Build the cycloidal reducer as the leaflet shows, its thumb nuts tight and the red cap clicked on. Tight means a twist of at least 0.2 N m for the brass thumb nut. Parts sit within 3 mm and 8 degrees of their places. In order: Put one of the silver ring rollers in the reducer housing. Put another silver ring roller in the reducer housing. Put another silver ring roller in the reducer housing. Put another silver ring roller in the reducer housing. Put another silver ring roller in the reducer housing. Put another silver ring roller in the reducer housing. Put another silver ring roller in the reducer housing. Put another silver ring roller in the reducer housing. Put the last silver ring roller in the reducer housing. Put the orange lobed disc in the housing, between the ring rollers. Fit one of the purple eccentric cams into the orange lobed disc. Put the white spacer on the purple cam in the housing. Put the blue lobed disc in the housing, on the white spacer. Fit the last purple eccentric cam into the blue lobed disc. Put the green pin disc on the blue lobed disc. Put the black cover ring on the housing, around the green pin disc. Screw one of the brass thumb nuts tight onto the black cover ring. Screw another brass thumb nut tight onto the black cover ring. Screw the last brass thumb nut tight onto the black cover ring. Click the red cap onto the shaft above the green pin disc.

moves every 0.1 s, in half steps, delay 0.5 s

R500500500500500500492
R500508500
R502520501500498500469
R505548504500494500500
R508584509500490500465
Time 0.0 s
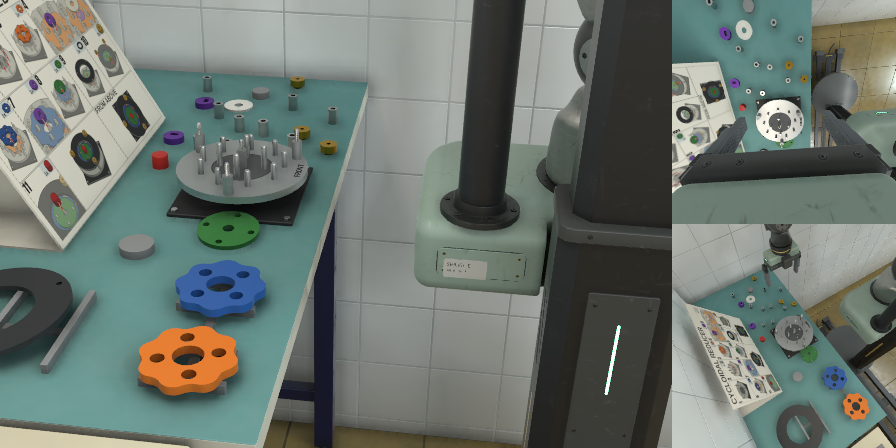C530 R481594575500600500599500487110e557507534

R510612510500488500500
R510620510500488500486
R513624510500486500500
R512628511500486500500
R508618509502488501500
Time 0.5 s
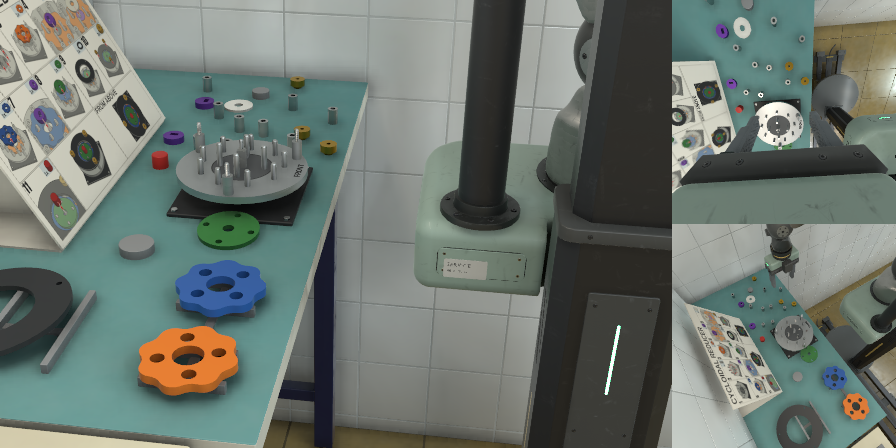C530 R482602576500600500599500490058e556508536

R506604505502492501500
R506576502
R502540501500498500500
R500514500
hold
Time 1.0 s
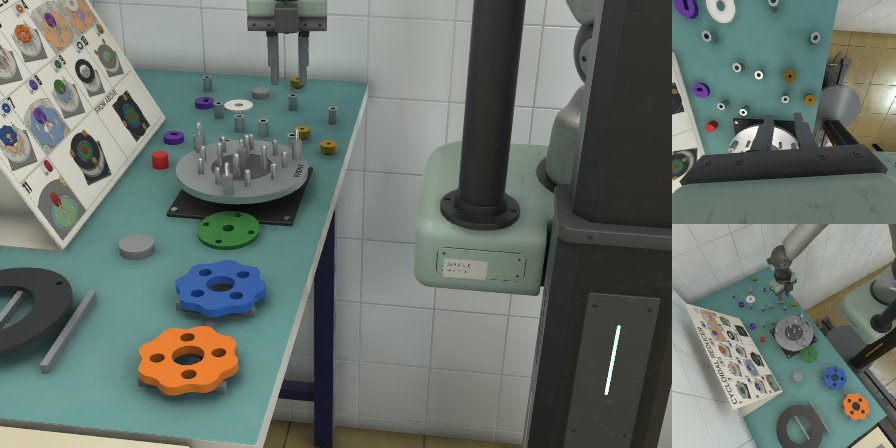C530 R485636579501600500600499502029e547516547

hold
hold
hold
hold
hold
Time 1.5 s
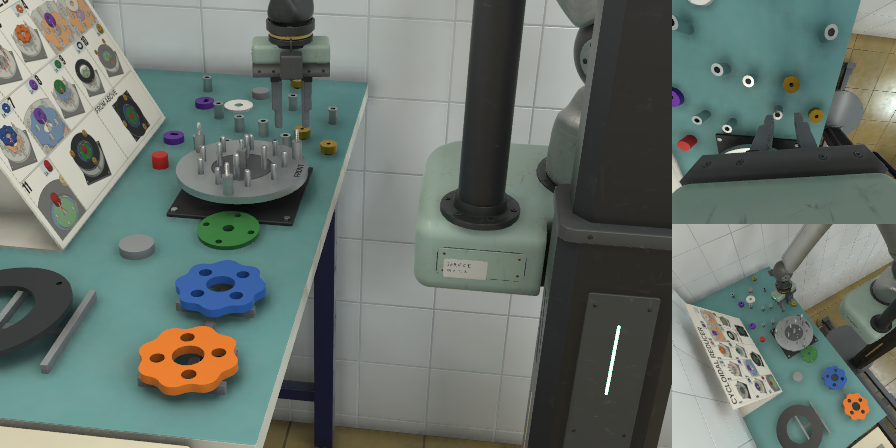C530 R485650579500600500600500506029e540524554

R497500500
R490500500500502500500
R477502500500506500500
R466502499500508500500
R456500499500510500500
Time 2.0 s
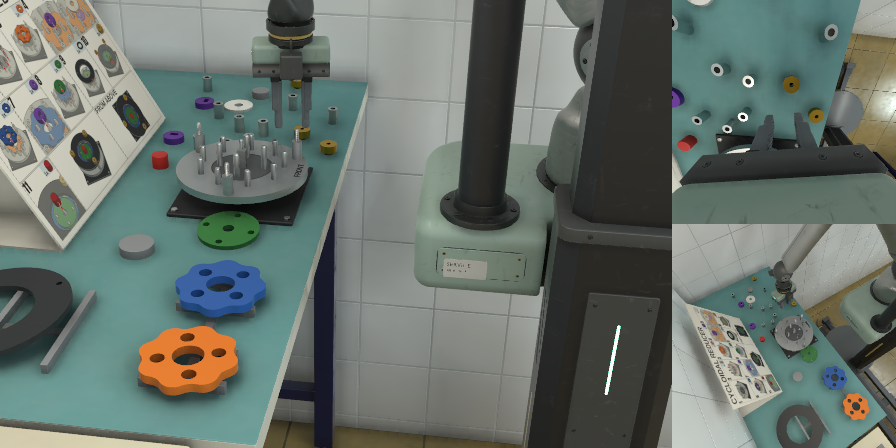C530 R486650579500600500600500506029e540524554

R451498498500510500500
R454500498500510500500
R460500500502510501500
R473500500
R487500500500502500500
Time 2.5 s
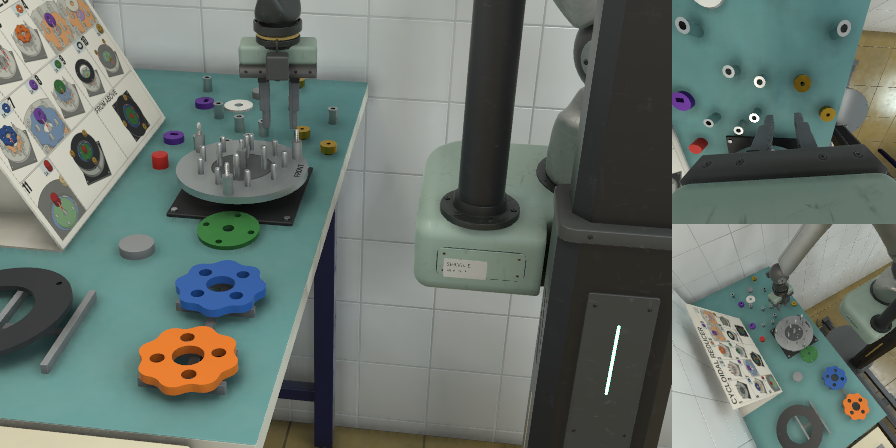C530 R480650579500600500600500501029e537526553

R494500501
hold
hold
hold
R500502500
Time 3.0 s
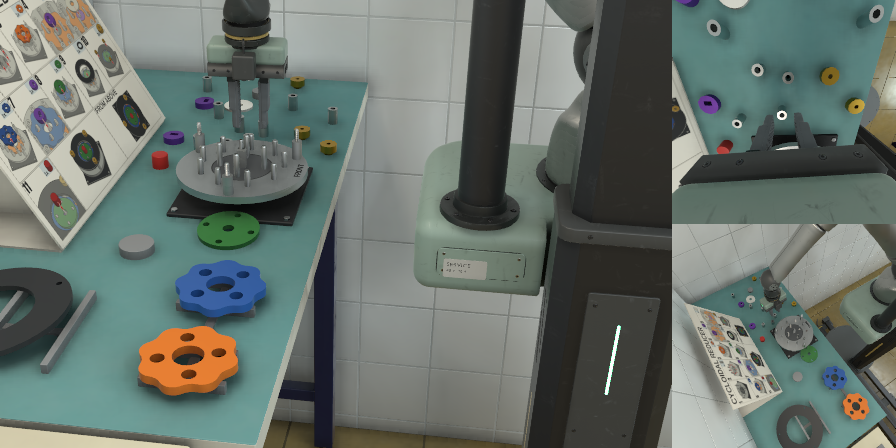C530 R470650579500600500600500493029e531530552

R501508498499500502500
R501516498
R500524500
R500526500
R500524500
R500518500
R498512499500502500471
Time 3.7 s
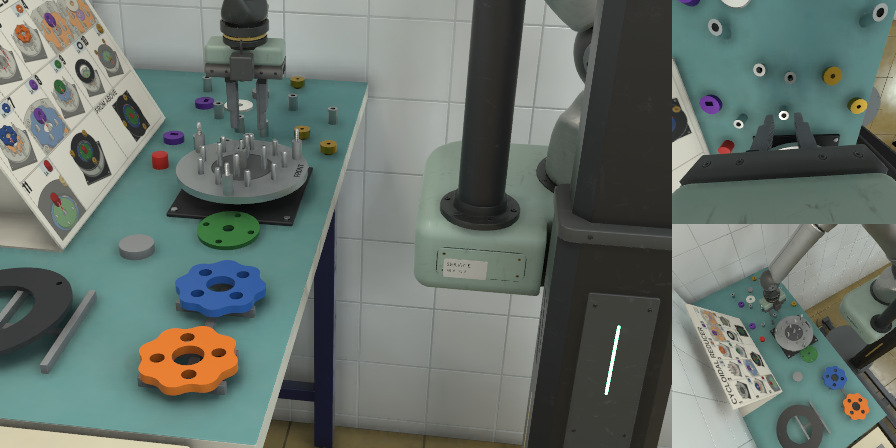C530 R469651579500600500600500493029e530530553

hold
R500500500
hold
hold
hold
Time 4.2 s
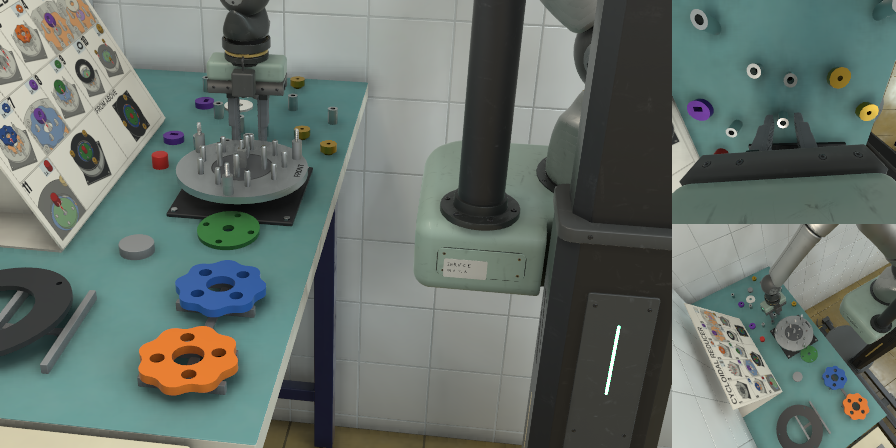C530 R469657579500600500600500493029e528534554

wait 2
R500498500
R500492500
R500484500
R500464500
R501444498
R504436485500498500500
R510440467
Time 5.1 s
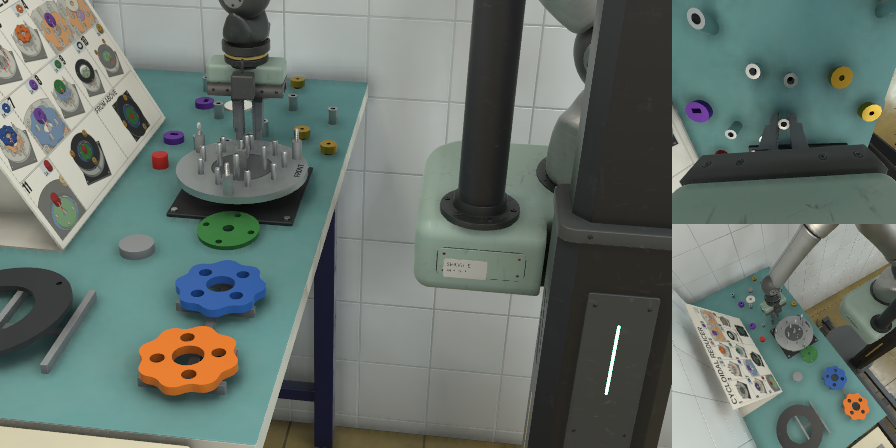C530 R469658579500600500600500492014e527534554

R517452438
R525462411
R528466396501498498500
R529466392
R531468393498498499500
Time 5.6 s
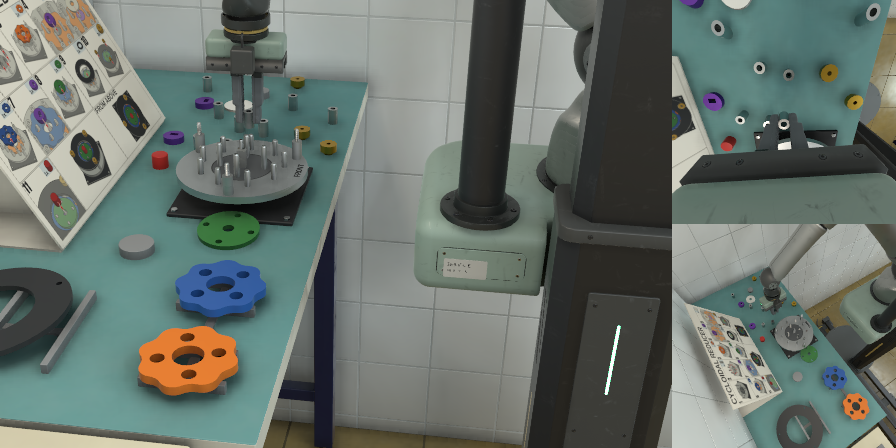C530 R470646577499600500600501493014e532527551

R530474397498498499500
R523492420498498499500
R515512444
R508532473
R503540490e478514513
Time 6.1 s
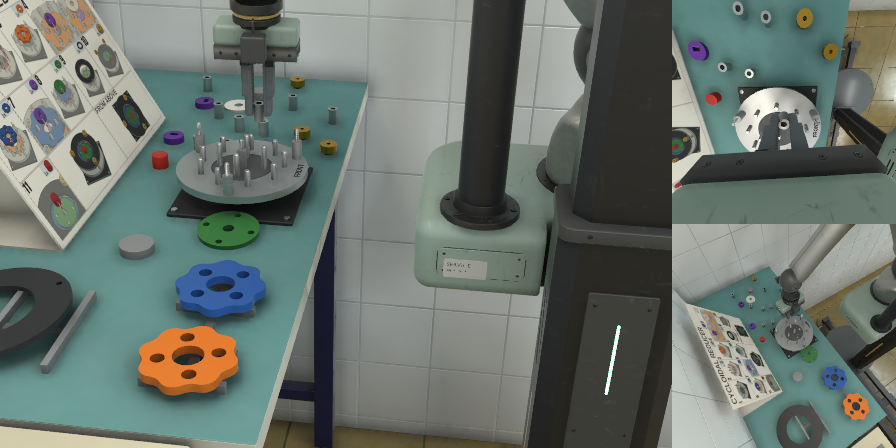C530 R476635554500600501600501494014e540515536

R501532498e481514516
R499518502
hold
R499502502
hold
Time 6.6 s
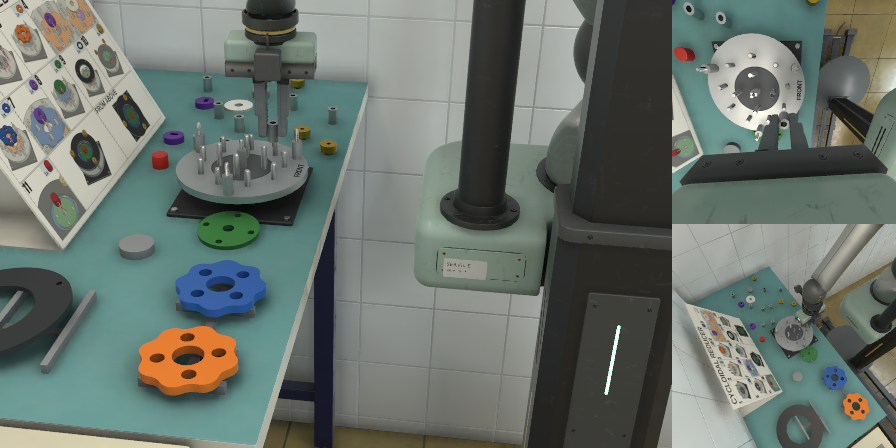C530 R482635535500600500600500495014e543511527

R500500500
hold
hold
hold
R498504499502498501500
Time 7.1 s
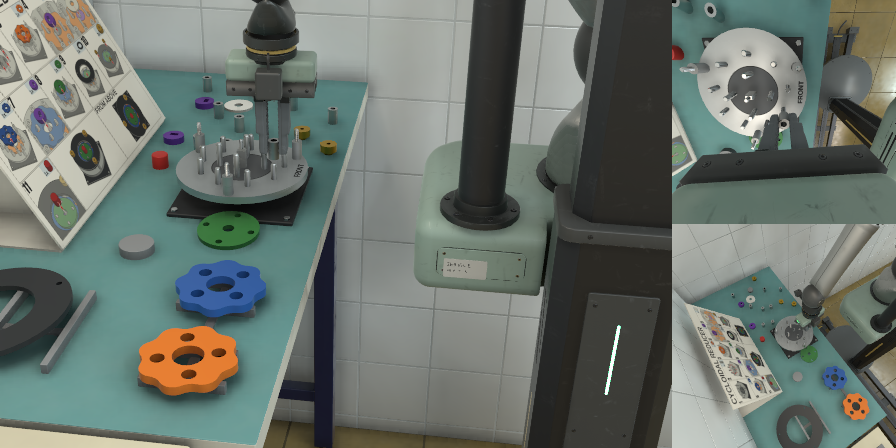C530 R482640535500600500600500495014e540513530

R498508499
R500510500
R500510500
R500512500
R500512500
R500510500
R500510500
R500512500
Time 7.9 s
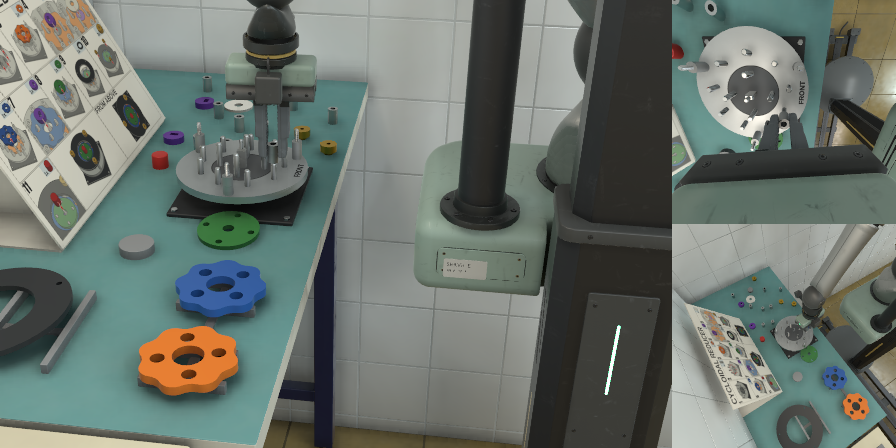C530 R482642535500600501600500496014e539513530

R500512500
R500510500
R500510500
R500510500
hold
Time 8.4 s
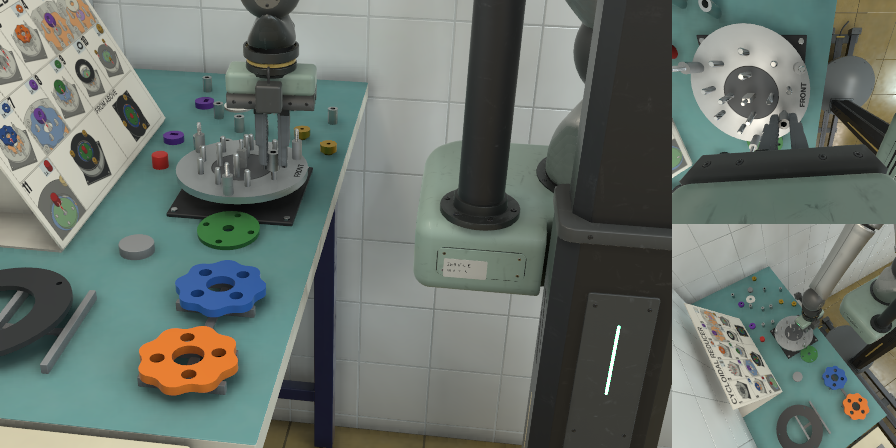C530 R482645535500600500600500496014e537515530

hold
hold
R500500500500500500510
hold
hold
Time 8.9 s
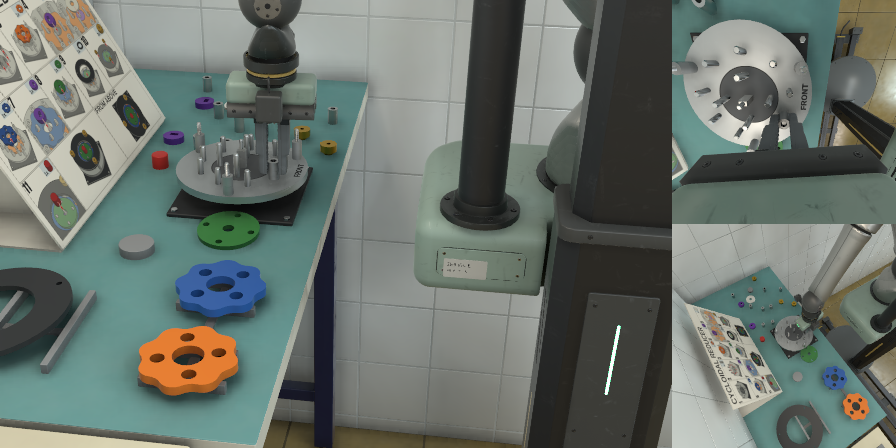C530 R482648534500600500600500496014e535516531

hold
R500496500
R500490500
R500476500
R500454500
R498440503
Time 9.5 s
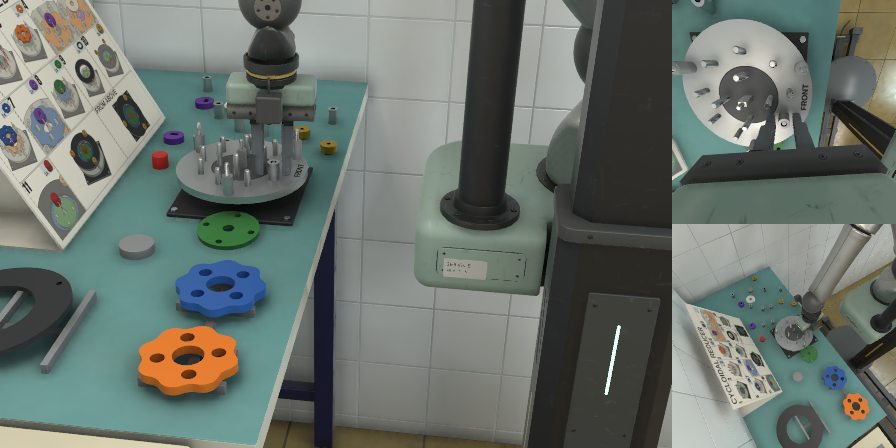C530 R481648534500600500600500496024e535516531

R493442512
R483462532500498500503
R469492562500494500500
R455516586500494500500
R451530598498494499500
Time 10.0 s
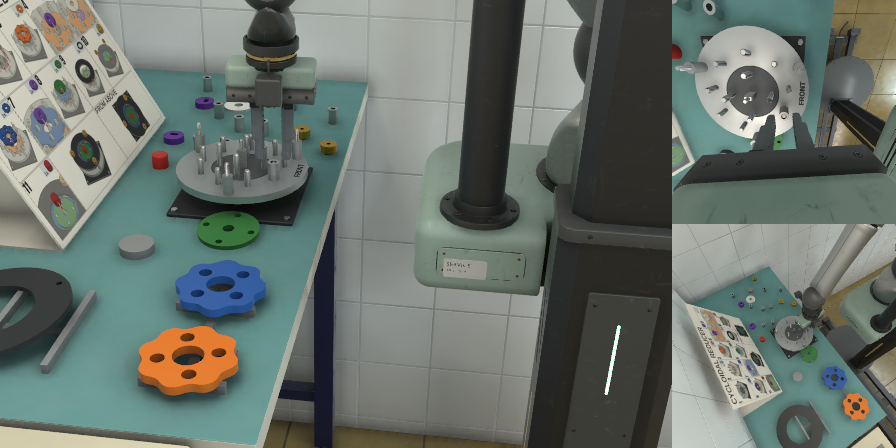C530 R481640535499600501600501496024e539513530

R450534600500492500500
R450536600500492500500
R455540589500494500503
R468548566
R481544538502498501500
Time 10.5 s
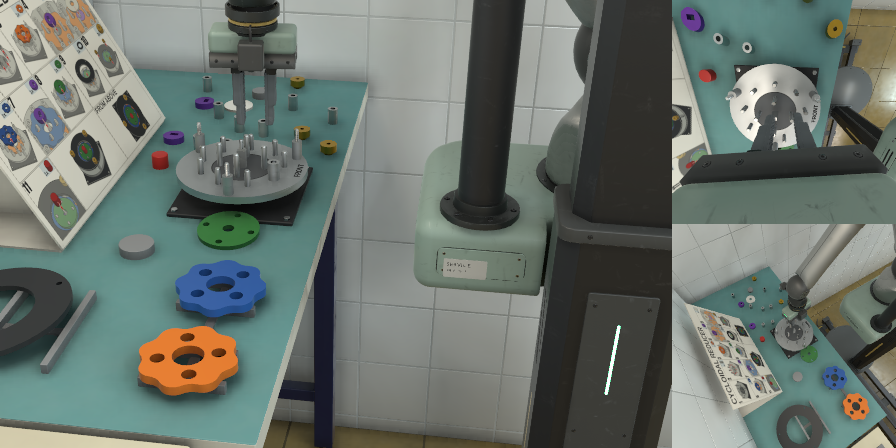C530 R473636550500600500600500500027e540514534

R491528516
R498512503
R498504499
hold
hold
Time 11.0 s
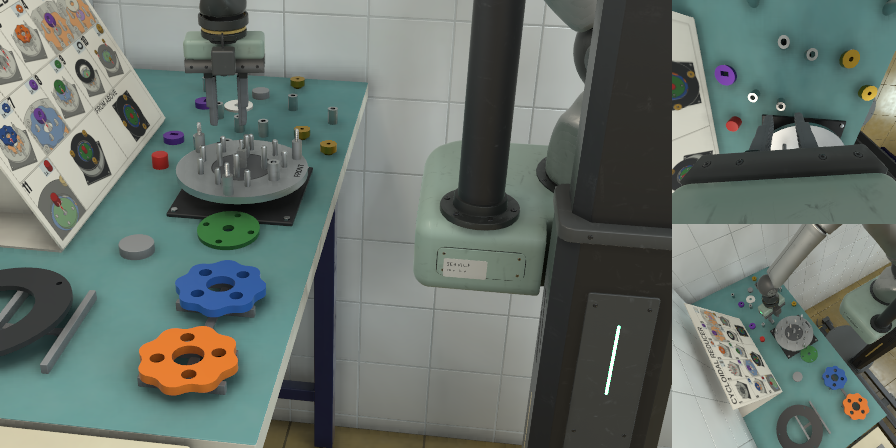C530 R462647572500600499600500505030e529529550

hold
R500504500
R502508501
R502516501
R501524498
R501528498
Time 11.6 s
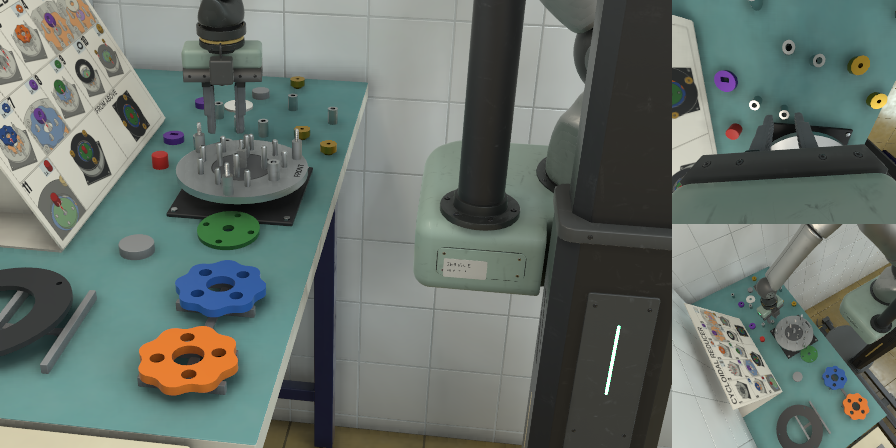C530 R461650573500600500600500505030e526532551

R500524500
R500518500
R498510499500500500470
R500504500
hold
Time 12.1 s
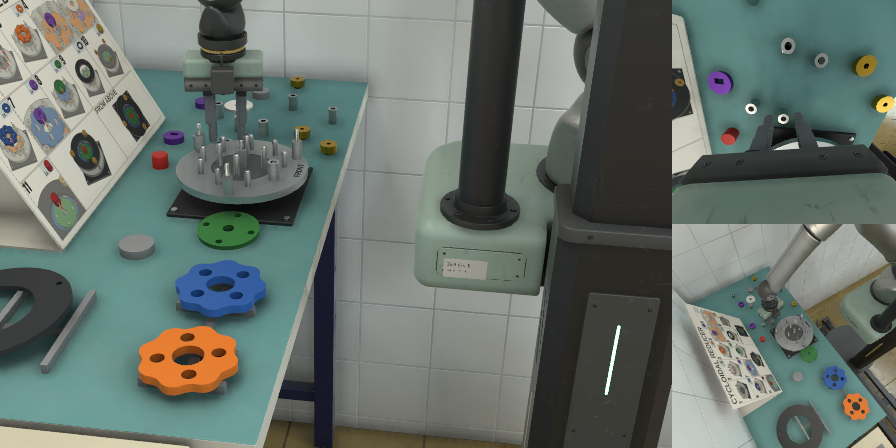C530 R462654573500600500600500505030e525534552

hold
hold
hold
hold
hold
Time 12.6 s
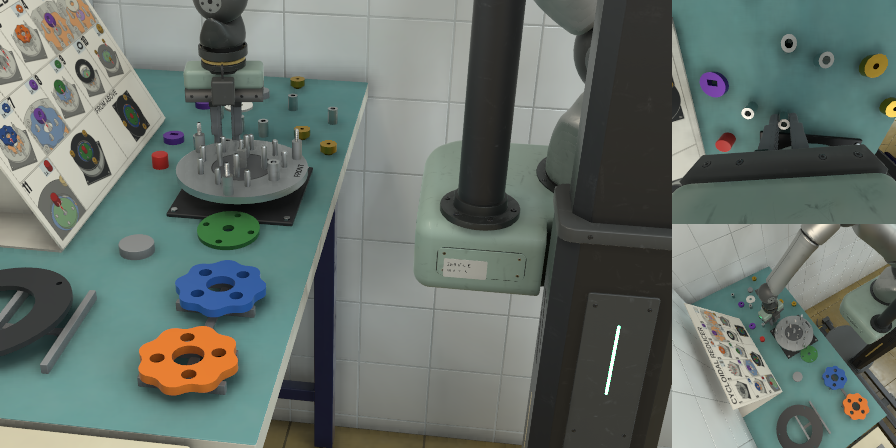C530 R462658573500600500600500505015e524536553

hold
R500494500
R500484500
R498462499
R498442499
R501430496
R501430486
R502444457e524466475
R502458424
R505468401
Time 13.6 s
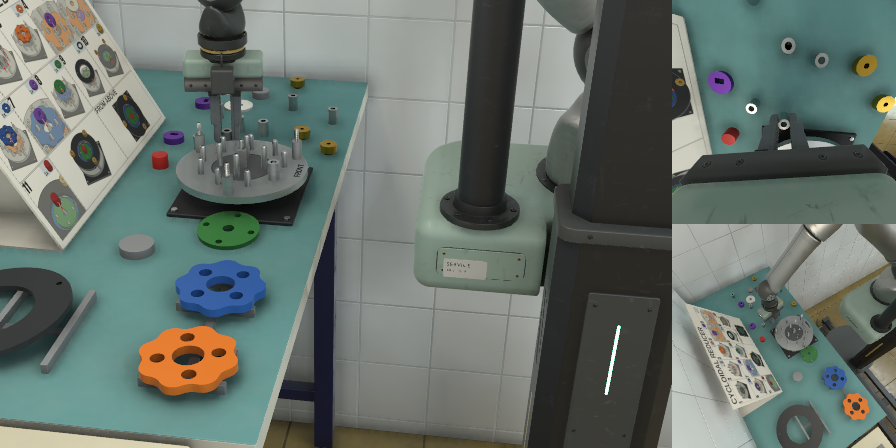C530 R462652573500600500600500505015e525534552

R504472388
R504474385
R504478388
R503496410500502500500
R501514438
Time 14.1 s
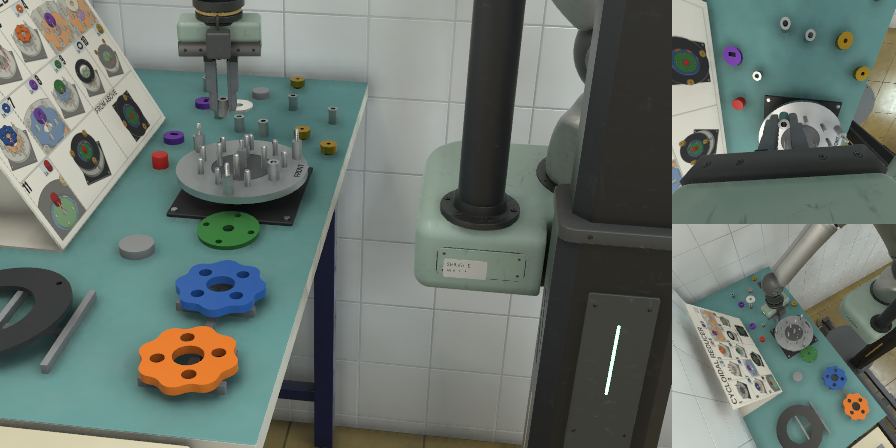C530 R462636561500600500600500505015e532524545

R501534468
R500542490
R500534500
R500518500
R500506500
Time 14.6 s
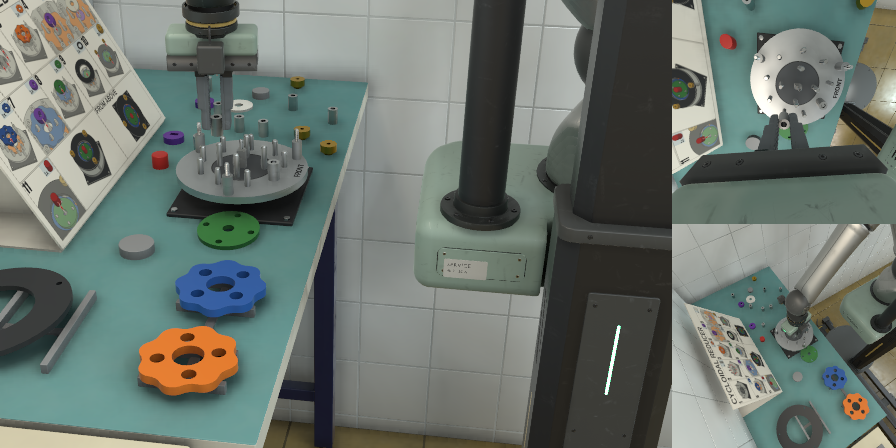C530 R463632533500600501600500505015e534517530

R500502500
hold
hold
hold
R500502500
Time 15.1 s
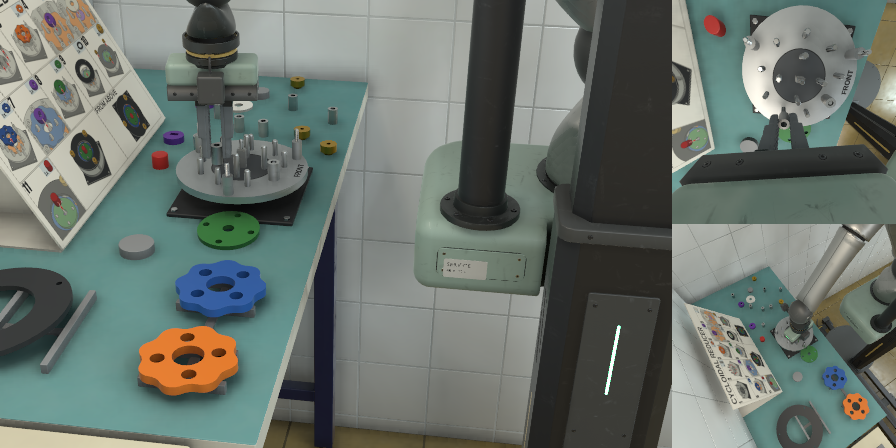C530 R464640531500600500600500505015e530519530

R499504502498500499500
R499508502
R500510500
R501512498
R500512500
R500512500
R500510500
R500510500
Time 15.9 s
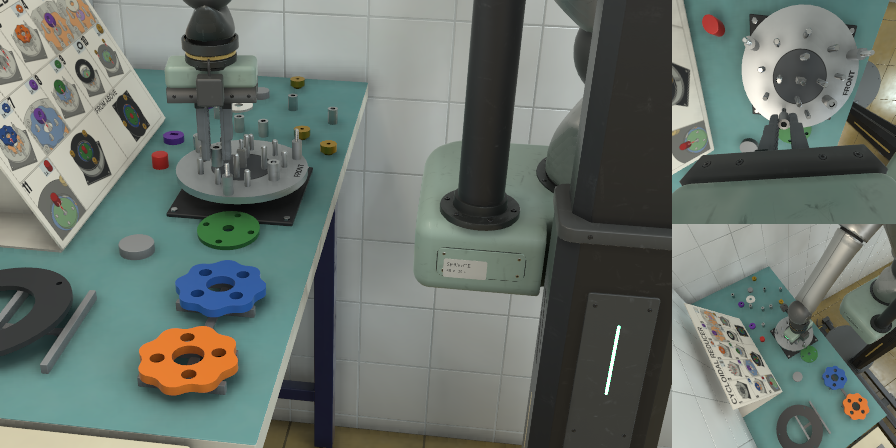C530 R463641531500600500600500504015e529520530

R500510500
R500512500
R500512500
R500510500
R500506500
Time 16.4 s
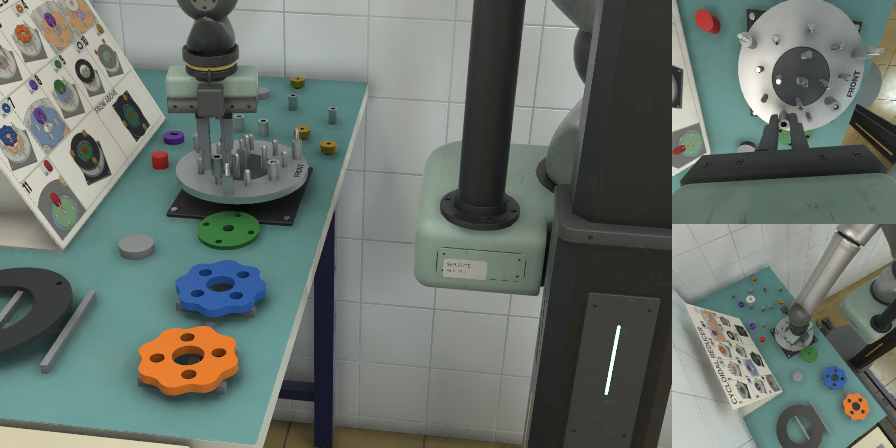C530 R463644531500600500600500505015e527522531

hold
hold
R500500500500500500510
hold
hold
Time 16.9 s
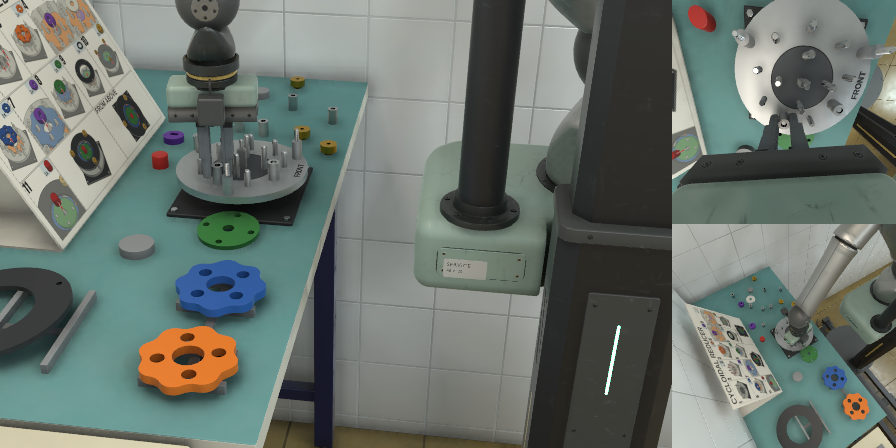C530 R463647531500600500600500505015e525523531

hold
R500496500
R500488500
R500472500
R499450502
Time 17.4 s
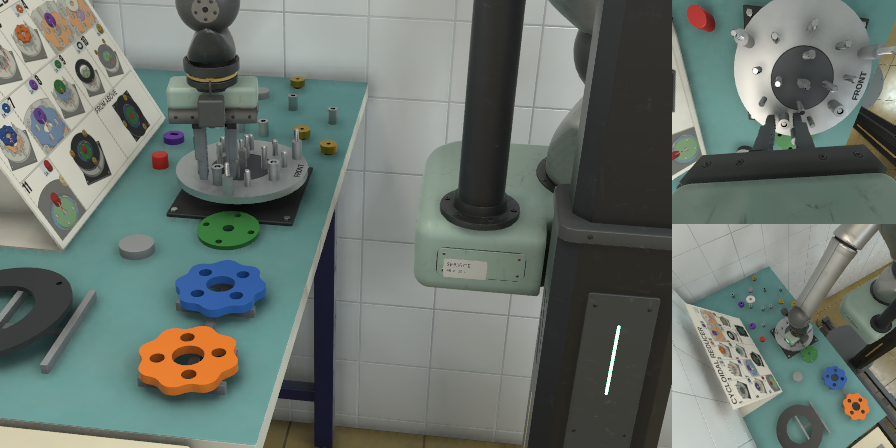C530 R463648531500600500600500505025e525523531

R503440510
R509446524
R516468552500500500503
R520496590
R513518615
R494530621500498500500
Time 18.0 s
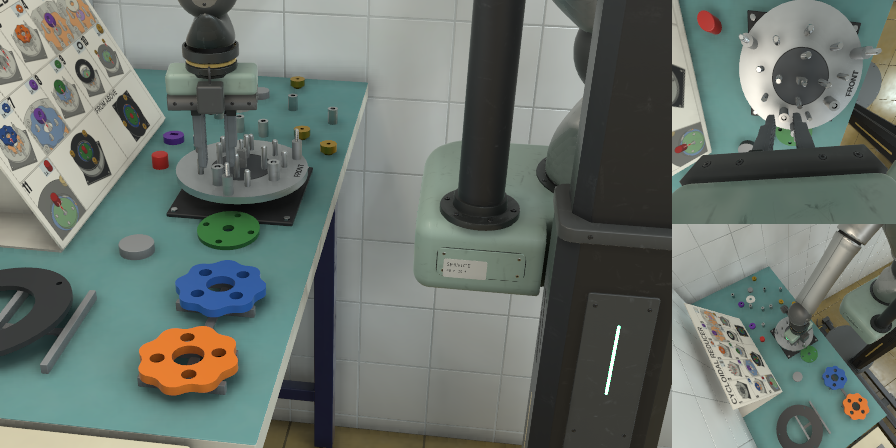C530 R463641531500600500600500504025e529520530

R468532616
R443534610
R433540592
R438548566
R456544539e466558532
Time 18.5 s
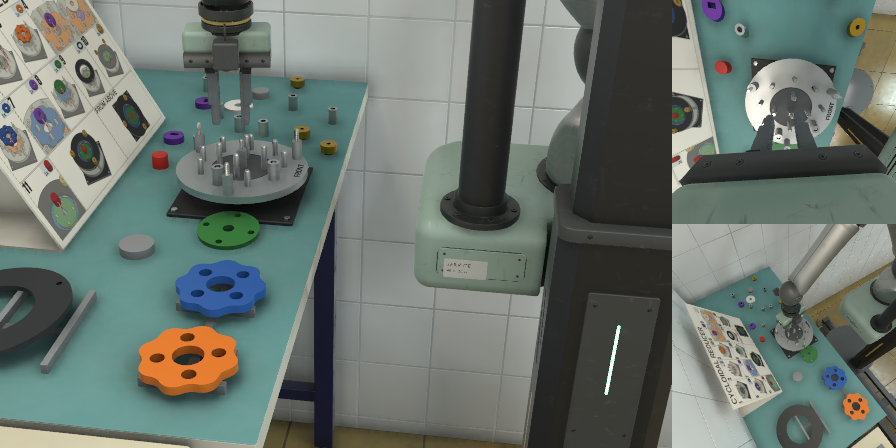C530 R467635549500600500600500504028e535518537

R478530516
R493514502
hold
R498502499
hold
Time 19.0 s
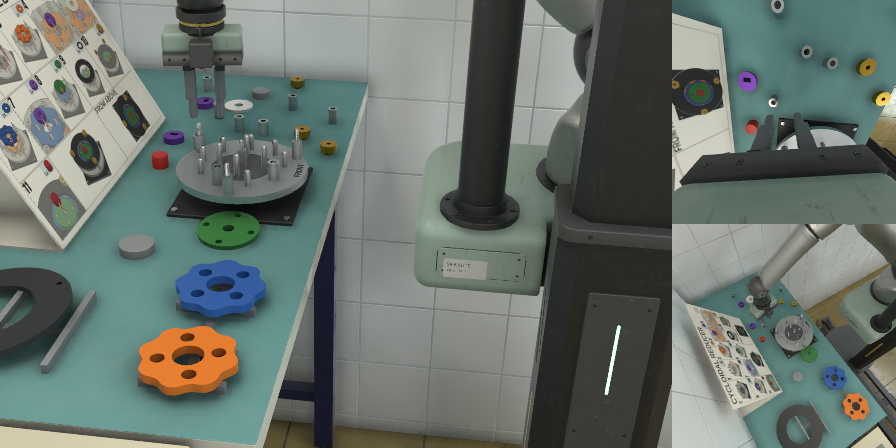C530 R453646576500600499600500505028e523536552

hold
hold
R501502498
R501508498
R501516498
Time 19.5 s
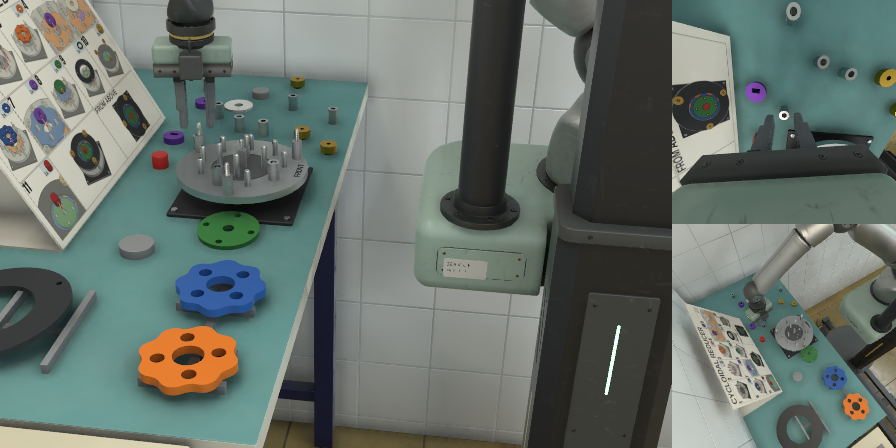C530 R450650578500600500600500505028e521540554

R501522498
R500526500
R500526500
R500518500
R500510500500498500472
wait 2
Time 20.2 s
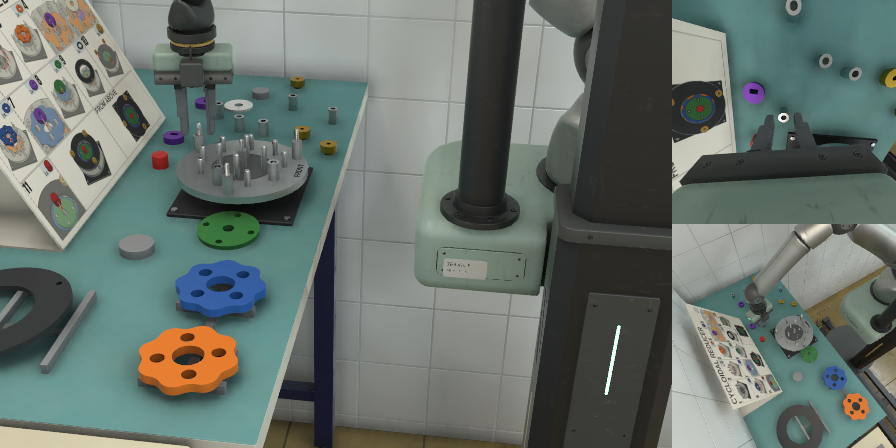C530 R450653578500600500600500505028e520542554

hold
hold
hold
hold
hold
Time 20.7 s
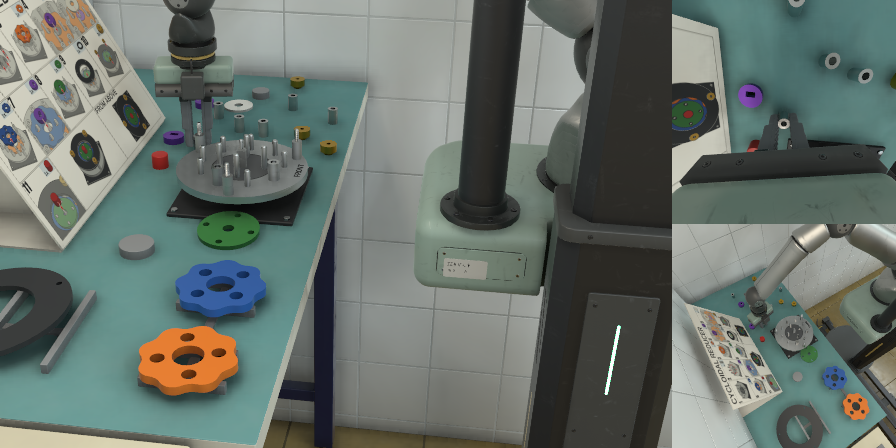C530 R450658577500600500600500506015e519544555

R500500500
R500492500
R500480500
R496460495
R489444484500502500500
R475442454
R463450420
R474456395
R498460386
R529464389
R553474400500502500500
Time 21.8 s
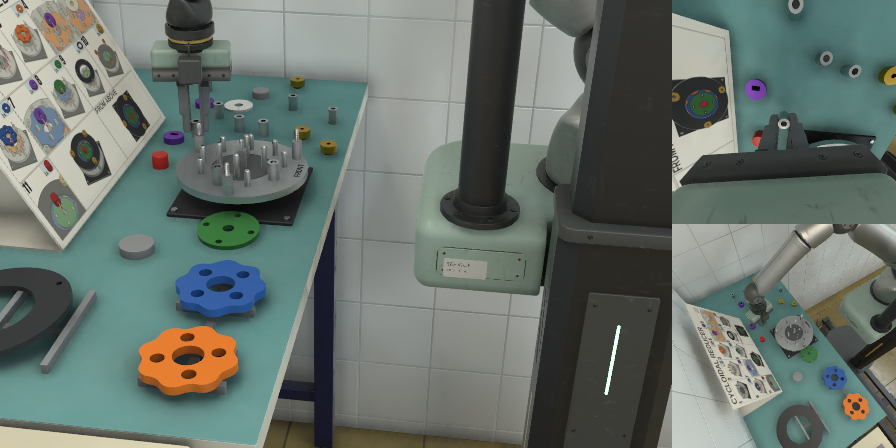C530 R449650576500600500600500506015e520540553

R557496428
R545516456
R523522480
R506514495
R500508500
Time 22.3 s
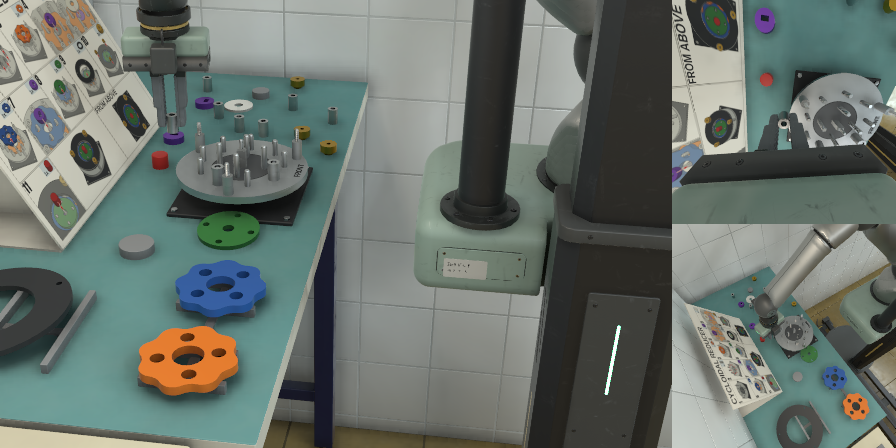C530 R447638549500600500600500505015e522529538

hold
R500500500
hold
hold
hold
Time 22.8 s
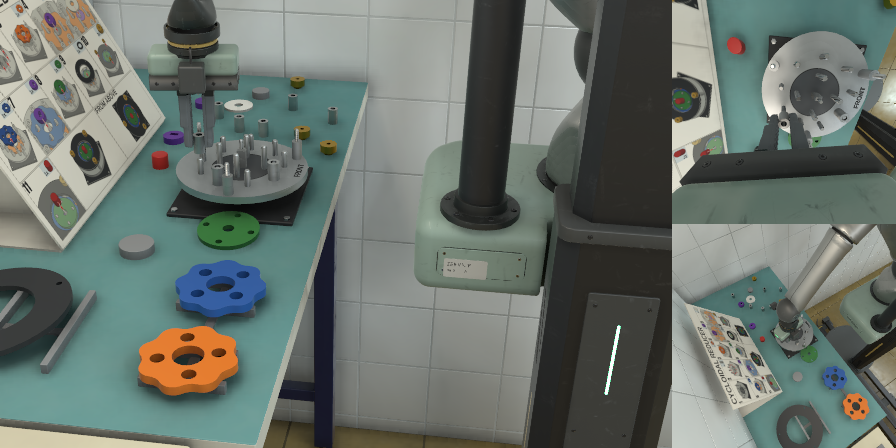C530 R457640538500600500600500504015e526523533

R500502500
R499506502
R499508502
R500510500
R500510500
R500512500
R500512500
R500512500
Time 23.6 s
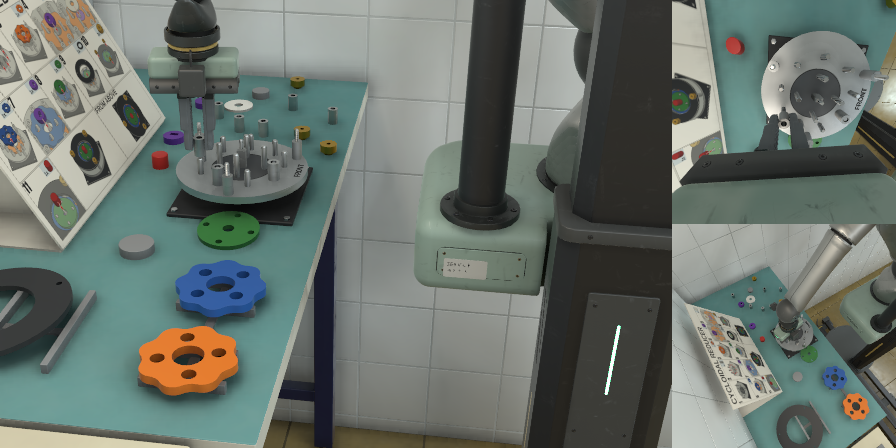C530 R457641538500600500600500504015e526523533

R500510500
R500510500
R500512500
R500512500
R500510500
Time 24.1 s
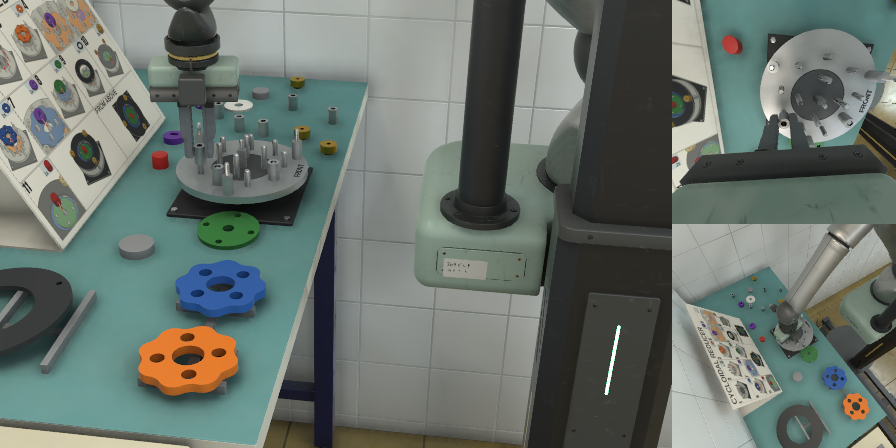C530 R457644538500600500600500504015e524525533

R500506500
hold
hold
R500502500499500502510
R500500500499500502509
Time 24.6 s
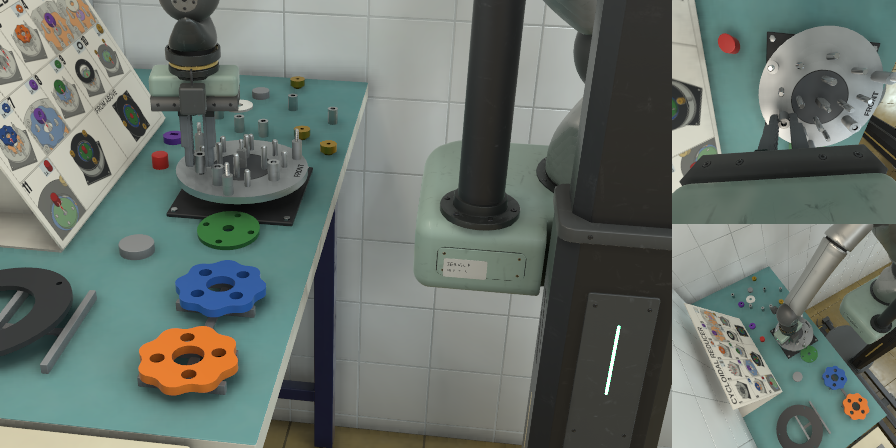C530 R457647538500600500600500504015e523526534

hold
R500500500
R500498500
R500488500
R500470500
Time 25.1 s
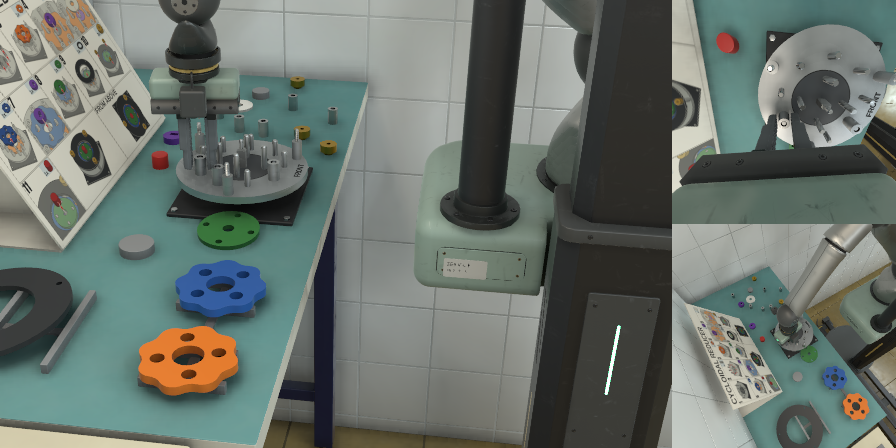C530 R457648538500600500600500504025e522527534

R500446500501500498500
R503436510
R510444527
R518468559500500500503
R527494590
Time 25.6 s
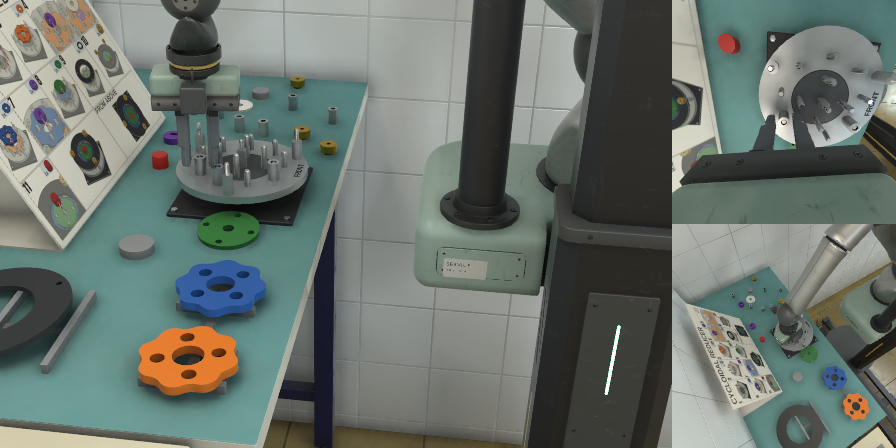C530 R457646538499600500600501504024e523526534

R535514614498500499503e520510557
R539520622e520516563
R540518623500498500500e520518560
R539518622
R536522615
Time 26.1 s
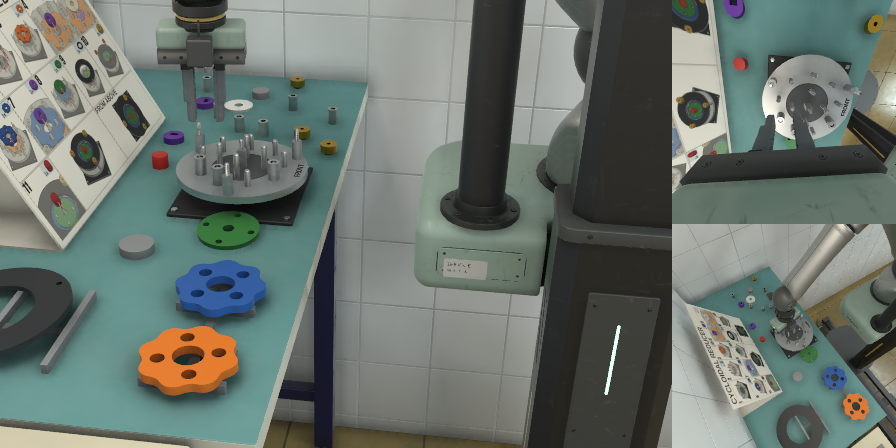C530 R459633547500600500600500505027e531520534

R531530596
R521538568
R510548533
R503546510
R500532500
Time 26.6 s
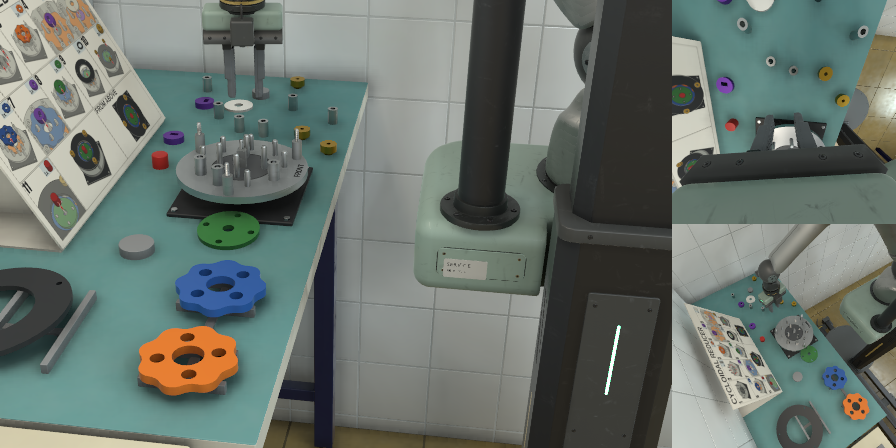C530 R470638580500600500600500506028e536524550

R500516500
hold
hold
R500500500
hold
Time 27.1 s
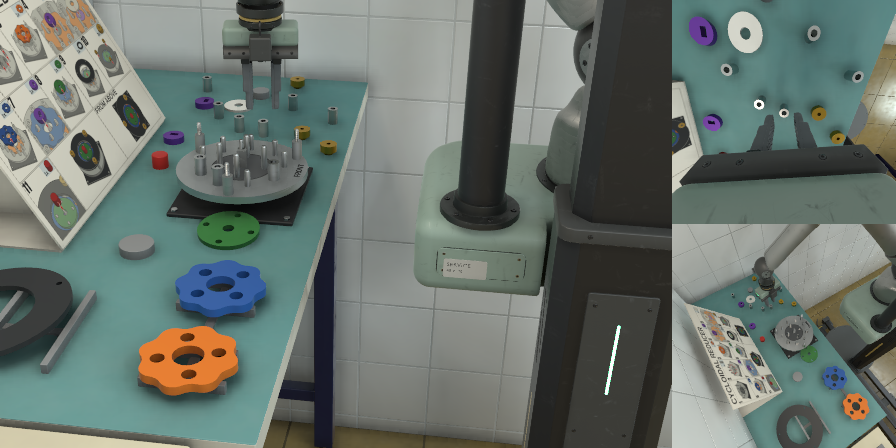C530 R473649593500600500600500506028e535532560

hold
R500504500
R500508500
R500516500
R501522498
R501526498
R500524500
R500518500
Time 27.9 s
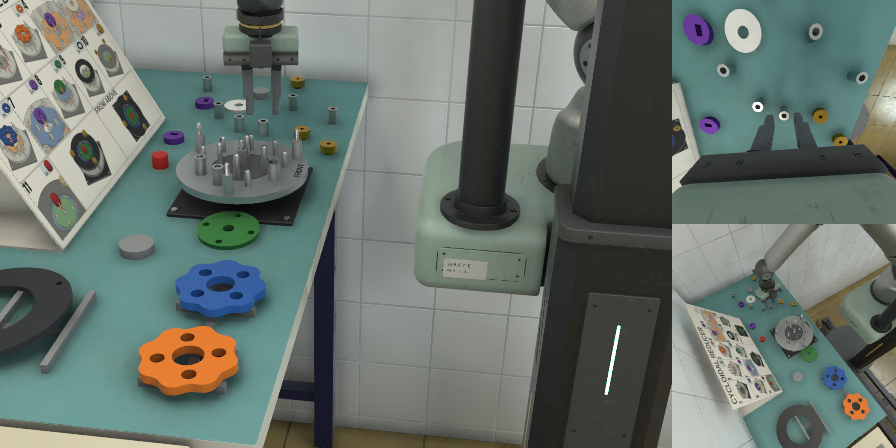C530 R473651593500600500600500505028e534533560

R500510500500500500472
hold
hold
hold
hold
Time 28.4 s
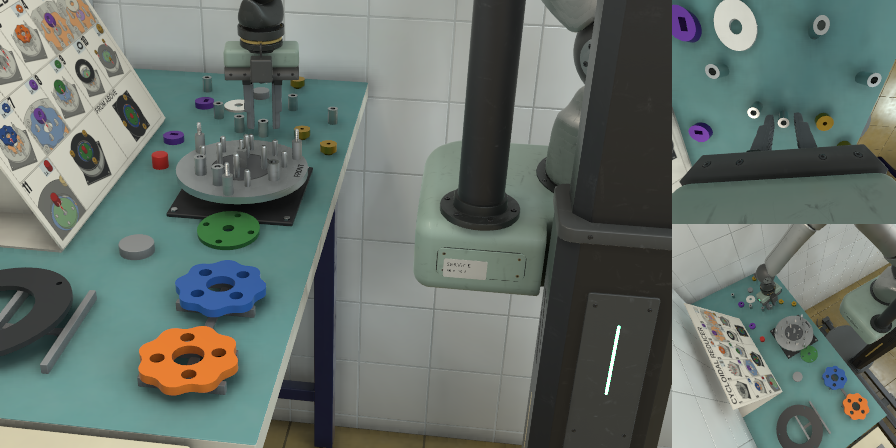C530 R474657592500600500600500505028e532536562

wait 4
R500492500
R500480500
R499458494
R499442484
R500442457
R499450424
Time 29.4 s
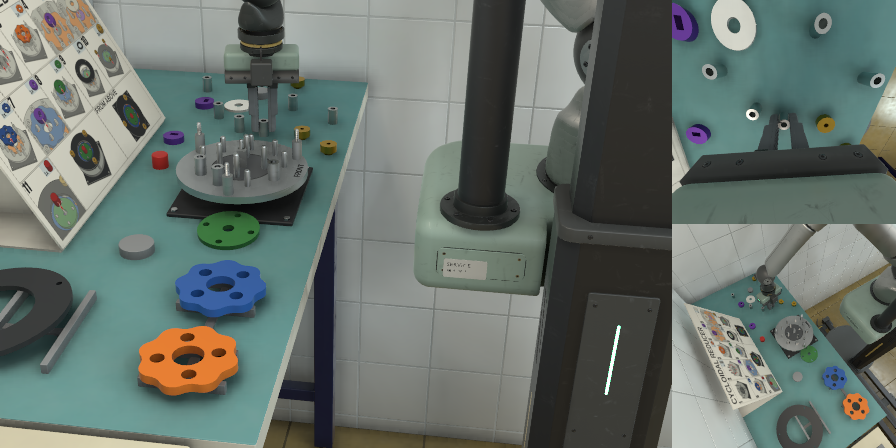C530 R474658592500600500600500505015e532536562

R499456399
R498460386
R499462382
R499462382
R499460382
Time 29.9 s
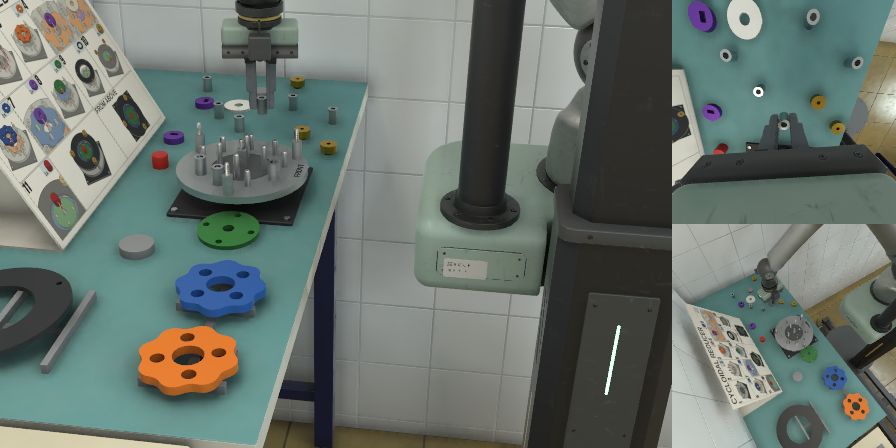C530 R474645586500600500600500505015e535529557

R498462383
R499468389500502500500
R499480404
R500508437
R498534469
